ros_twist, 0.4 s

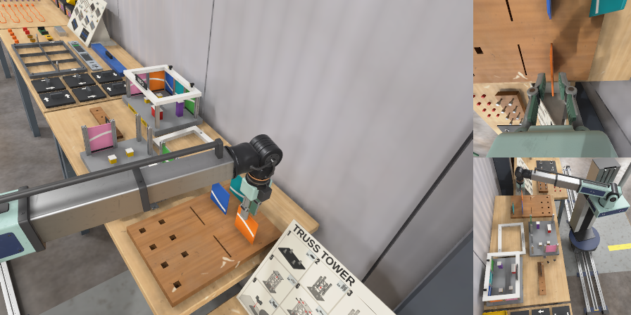R -271 -766 106, 0 0 -100, -20 -98 0, 24. Base. Camera -575 -186 805, 44 -66 -61, -75 -64 15

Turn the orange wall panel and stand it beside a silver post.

twist: {linear: {x: 0.000, y: 0.000, z: -0.058}, angular: {x: 0.00, y: 0.00, z: 0.00}}
gripper: {position: 0.024}
cmd_vel: {linear: {x: 0.000, y: 0.000}, angular: {z: 0.000}}
